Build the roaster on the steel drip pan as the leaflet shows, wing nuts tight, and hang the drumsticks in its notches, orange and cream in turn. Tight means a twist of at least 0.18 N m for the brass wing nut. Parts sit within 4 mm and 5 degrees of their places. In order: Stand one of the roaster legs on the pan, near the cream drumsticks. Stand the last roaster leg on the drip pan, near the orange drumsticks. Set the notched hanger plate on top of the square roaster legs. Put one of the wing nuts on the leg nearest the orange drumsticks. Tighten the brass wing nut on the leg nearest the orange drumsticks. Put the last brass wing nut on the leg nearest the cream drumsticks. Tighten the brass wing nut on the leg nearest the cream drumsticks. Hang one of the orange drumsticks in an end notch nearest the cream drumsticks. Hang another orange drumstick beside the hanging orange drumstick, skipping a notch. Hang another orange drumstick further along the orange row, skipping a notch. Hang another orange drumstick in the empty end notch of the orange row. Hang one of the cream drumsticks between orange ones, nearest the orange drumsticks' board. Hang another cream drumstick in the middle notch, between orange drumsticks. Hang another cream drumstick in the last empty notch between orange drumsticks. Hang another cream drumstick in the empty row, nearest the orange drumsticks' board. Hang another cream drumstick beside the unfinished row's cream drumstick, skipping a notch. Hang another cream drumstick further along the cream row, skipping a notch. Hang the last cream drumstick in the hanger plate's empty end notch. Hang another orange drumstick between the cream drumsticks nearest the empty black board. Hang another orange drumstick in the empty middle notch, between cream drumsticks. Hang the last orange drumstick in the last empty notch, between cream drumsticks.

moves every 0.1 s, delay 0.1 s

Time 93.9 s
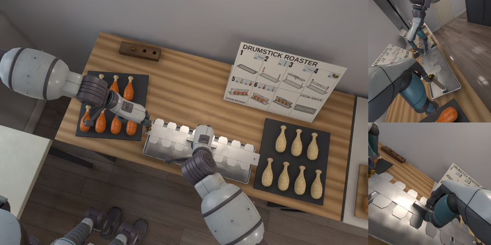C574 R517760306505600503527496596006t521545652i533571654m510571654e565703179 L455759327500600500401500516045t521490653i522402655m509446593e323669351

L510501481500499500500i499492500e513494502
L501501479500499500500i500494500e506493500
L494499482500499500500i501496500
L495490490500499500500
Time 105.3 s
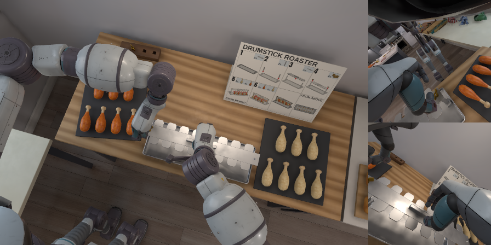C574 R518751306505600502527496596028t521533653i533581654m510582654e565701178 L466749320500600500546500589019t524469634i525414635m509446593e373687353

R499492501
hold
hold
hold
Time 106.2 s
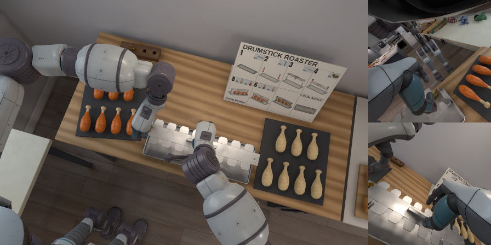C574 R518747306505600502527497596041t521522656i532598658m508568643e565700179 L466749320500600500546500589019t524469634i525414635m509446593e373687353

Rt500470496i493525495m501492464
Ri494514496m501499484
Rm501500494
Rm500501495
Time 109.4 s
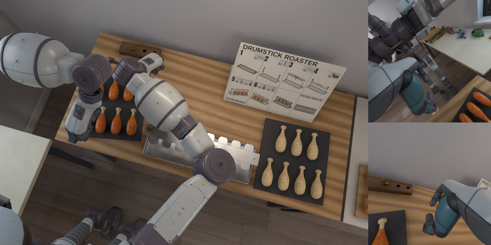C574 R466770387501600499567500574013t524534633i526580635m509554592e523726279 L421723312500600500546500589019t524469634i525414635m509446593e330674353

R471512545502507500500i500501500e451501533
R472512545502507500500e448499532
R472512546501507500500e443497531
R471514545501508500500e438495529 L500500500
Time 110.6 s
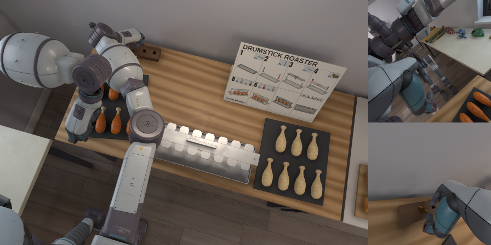C574 R441788427500600500582501557014t524534633i526582635m509554593e469720308 L421723312500600500546500589019t524469634i525414635m509446593e330674353

hold
hold
L500500500
hold
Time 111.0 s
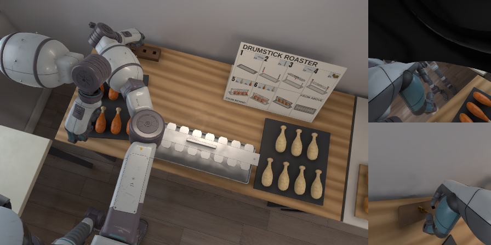C574 R441788427500600500582500557014t524534633i526582635m509554593e470720308 L421723312500600500546500589019t524469634i525414635m509446593e330674353

hold
hold
hold
R498503506
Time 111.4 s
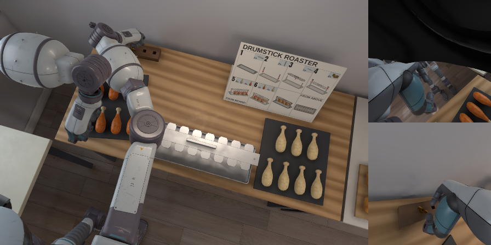C574 R441788427500600500582500557014t524534633i526582635m509554593e470720308 L421723312500600500546500589019t524469634i525414635m509446593e330674353

R497507511500499499500
R497515511
R498521508 L499500501
R500520503
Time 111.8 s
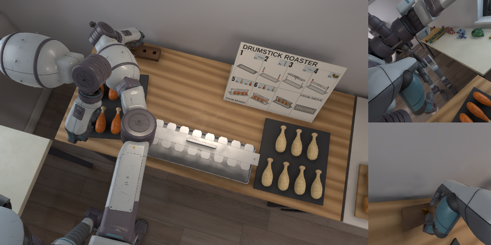C574 R440793431500600499581500558014t524534633i526582635m509554593e463721309 L421723312500600500546500589019t524469634i525414635m509446593e330674353

R500513500
R500506500
hold
hold
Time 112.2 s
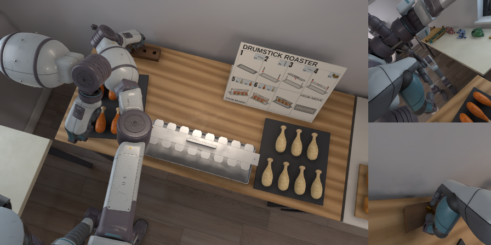C574 R440797431501600500581499558014t524534633i526582634m509554593e459723309 L421723312500600500546500589019t524469634i525414635m509446593e329674353

Rt500501500i500499501
Rt500505500i500496501
hold
R499503499i500496501
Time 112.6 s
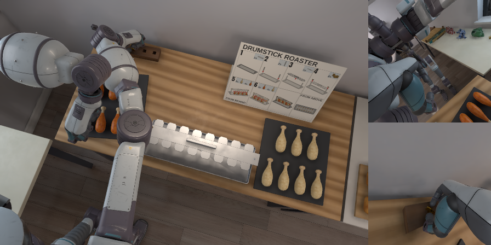C574 R440797431501600500581499558010t524536633i526580634m509554593e459723308 L421723312500600500546500589019t524469634i525414635m509446593e329674353

Ri501496501
Ri500496501
Rt499502500i500496501
Rt499503500i500496501
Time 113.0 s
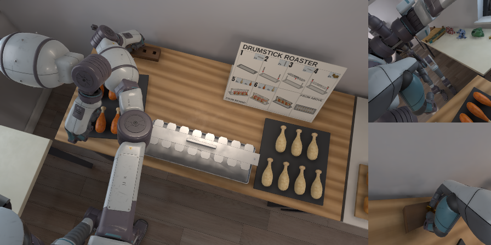C574 R440797431501600500581499558005t524539633i527575634m509554593e459723308 L421723312500600500546500589019t524469634i525414635m509446593e329674353

R499502500t500504500i501496501
R499498499t501500500i500500501
R499491499t501501499i500499499m500500499
R500478500t500504498i500497498m500499496
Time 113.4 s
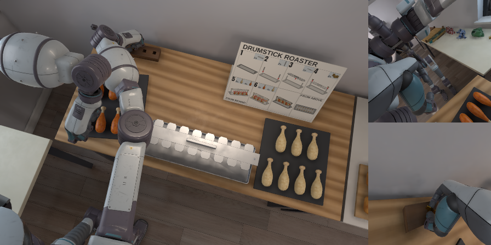C574 R440796431500600500581500558003t524540633i527573636m509554593e459723308 L421723312500600500546500589019t524469634i525414635m509446593e329674353

R500467500t500504498
R499469500t500503499m500500496e509483501
R499479499t500502500m500500496 L500500499
R500489500500500500500m500500496
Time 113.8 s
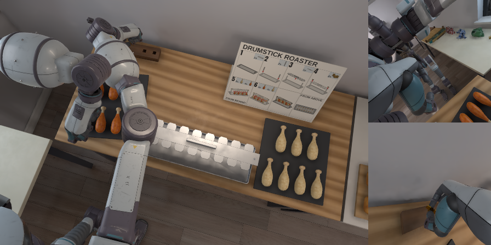C574 R439784431501600501581499558001t524541633i527572635m509554588e464718309 L421723312500600500546500589019t524469634i525414635m509446593e329674353

Rm500500497
R500501501m500501498
hold
hold
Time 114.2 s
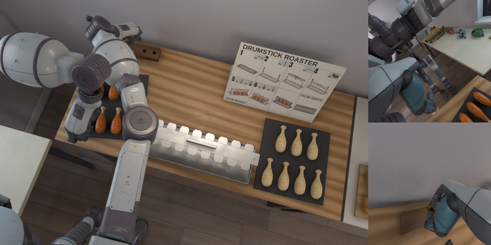C574 R439782431500600501581499558002t524541633i527572635m509554584e464717309 L421723312500600500546500589019t524469634i525414635m509446593e329674353

B500498500
B499495501
B498492502
B497488502
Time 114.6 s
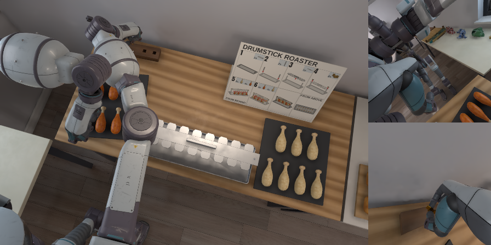C574 R440783431501600500581499558002t524541633i527572635m509554584e465717309 L421723311500600500546500589019t524469634i525414635m509446593e330674352

B496484503
B495481504
B495479504
B494476504
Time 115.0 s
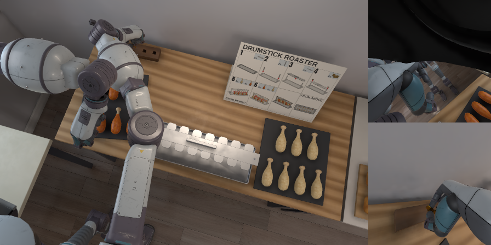C574 R444782426501600501581499559002t524541633i527572635m509554584e469717306 L426723307500600500545500589019t524469634i525414635m509446593e334674348

B494473505
B493471506
B492468506
B492466506
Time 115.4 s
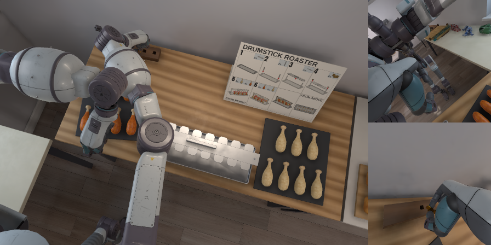C574 R450783420500600500580499560002t524541633i527572635m509554584e477717300 L435723300500600500544500590019t524469634i525414635m509446593e341674340

B492465507
B491464507
B491462507
B491461507
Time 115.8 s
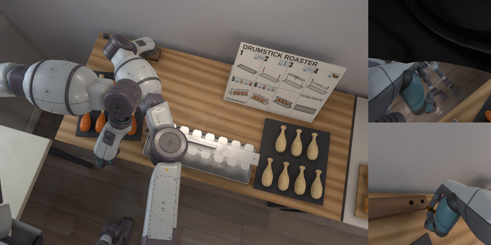C574 R458783411500600501578499562002t524541633i527572635m509554584e488717292 L446723291500600500542500591019t524469634i525414635m509446593e351674329

B491461508
B491461508
B491461507
B490462507
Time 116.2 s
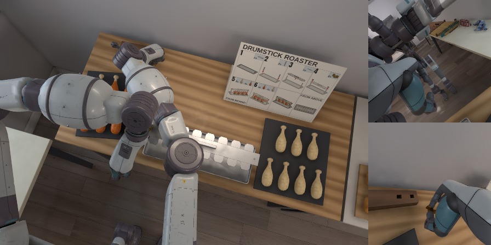C574 R468782402500600501577499564002t524541633i527572635m509554584e500717284 L458723282500600500540500592019t524469634i525414635m509446593e362674318

R500500500 B491463507
B491464507
B492465507
B492467506
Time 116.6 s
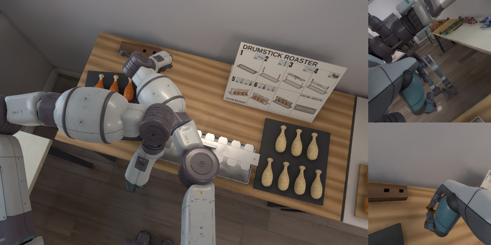C574 R477782394500600501576499565002t524541633i527572635m509554584e512717276 L469723273500600500538500593019t524469634i525414635m509446593e373674307

B493469506
B493471505
B493473505
B494476505
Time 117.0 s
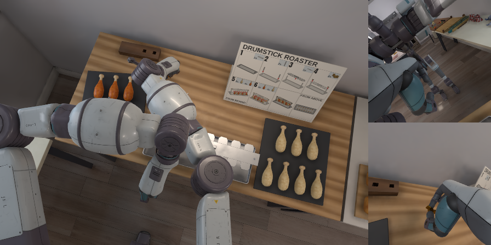C574 R485782387500600501574499567002t524541633i527572635m509554584e522717270 L479723266500600500536500593019t524469634i525414635m509446593e383674298

B495479504
B496482503
B497486503
B497489502
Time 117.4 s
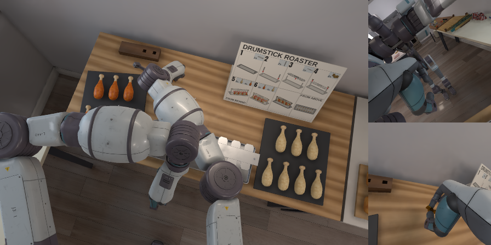C574 R490782383500600501574499568002t524541633i527572635m509554584e529717265 L486723262500600500535500594019t524469634i525414635m509446593e390674292

B498492501
hold
hold
hold
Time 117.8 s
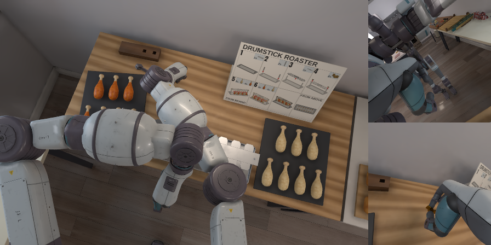C574 R492782381500600501573499568002t524541633i527572635m509554584e531717264 L488723260500600500535500594019t524469634i525414635m509446593e392674290

hold
hold
hold
R503497495500497500500
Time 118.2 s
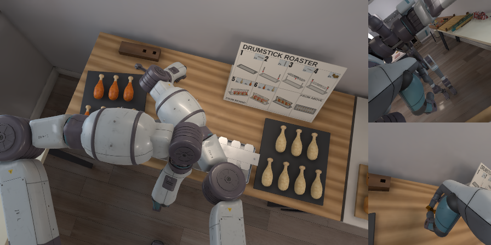C574 R491782382500600501573499568002t524541633i527572635m509554584e531717264 L487723261500600500535500594019t524469634i525414635m509446593e392674290

R505495490500494500500
R512492482500489500500
R517488475500485500500t500503499m500500499
R520486471499483501500t501504498i501497499m500501498
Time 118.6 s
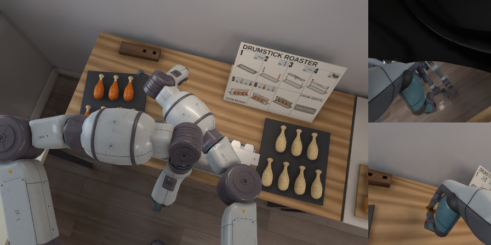C574 R495780376501600501565498576002t524541633i527572635m509554584e543717263 L487723261501600500535500594019t524469634i525414635m509446593e392674290

R519485470499481501500i501496498m500501497e561496485
R518485470499481501500t501505498m500501497
R518484470499481501500i500495498
R518484470498481501500m500500498 L501503503500497500500
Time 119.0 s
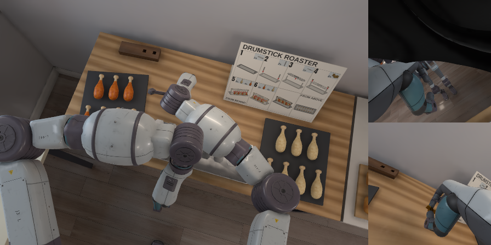C574 R503773363501600502542498591002t525542633i527572635m509556580e570717256 L488723261500600500535500594019t524469634i525414635m509446593e392674290

R518483470498482501500t500505498i501495498 L504505507500493500500
R519484470499482501500e545491477 L506508512500489500500
R519486470499481500500e543490475 L508510516500485500500t500501499
R520486469499481500500e541491474 L509512517500482500500
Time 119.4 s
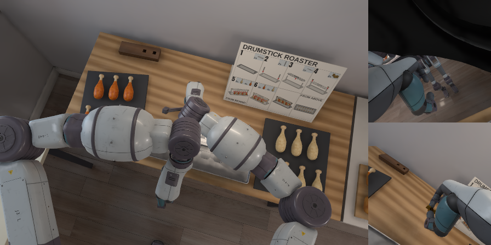C574 R511767350501600502516498599002t524542633i527572635m509556579e590714247 L490726265500600500523500597019t524469634i525414635m509446593e391675290

R520485470499481501500e539492472 L510513518500481500500t500501500
R521486470499482501500e537493471 L511514518500482500500
R521486471499482501500e534491471 L513512518500482499500
R521488471498481501500 L513513517500481499500
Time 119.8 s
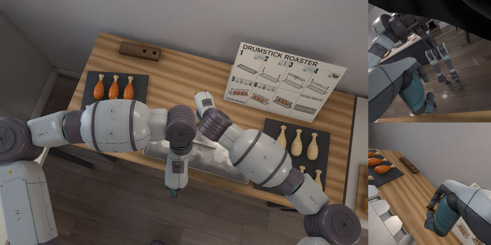C574 R519760337501600502488498599001t524542633i527572635m509556579e607711235 L494731272500600500495500600020t524470633i525414635m509446593e388678290

R522489472499481501500 L512513517501481500500
R523491473499481501500 L511513516501482500500e494502498
R525493473499481501500 L512512516500482499500t500501500i500499500e494502498
R528494476499482501500 L512511516500481499500e494503498
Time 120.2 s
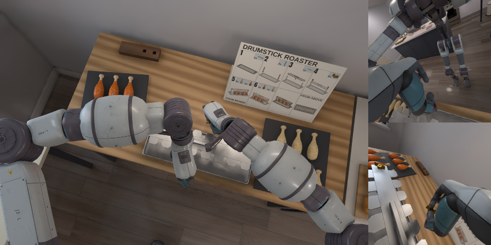C574 R529756325500600501461499592001t524542633i527572635m509556579e620708222 L500737280499600500467500595020t524470633i525414635m509446593e387680289

R530496478499482500500 L512513517501481499500e494504498
R530496480499481500500 L511512519501481499500e494503498
R530497480499481501500 L511512519500481499500e496504499
R531498479499482501500 L511514519500482499500e496504499
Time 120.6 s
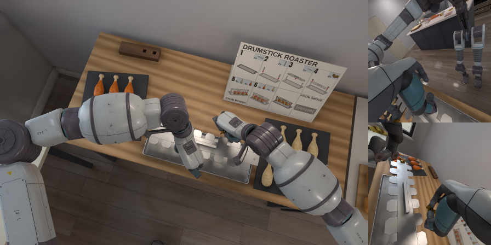C574 R541755315500600501437499578001t524542633i527572635m509556579e630706209 L505742288499600500442500581021t524471633i525413635m509446593e385681289

R532497479499482500500 L511513518501482499500
R532498479499481500500 L511512518501481499500
R532500479499481500500 L511514518501481499500t500501500i500499500
R533500478499481500500 L511513519501481500500
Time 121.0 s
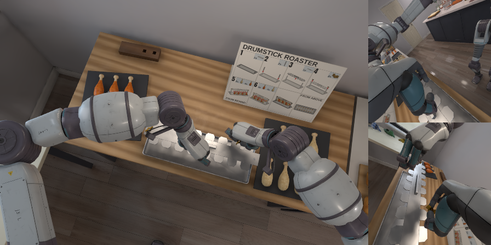C574 R555754306500600501418499558001t524542633i527572635m509556579e635706198 L510748296500600499421500562021t524471633i525413635m509446593e384683289

R533501477499482500500 L512512519501482500500e501497500
R532505479498482500500 L512512518501482499500e501495500
R529508482498484500500 L510511516501483499500e500496500
R518514490499490500500 L507509512501487499500e500498500
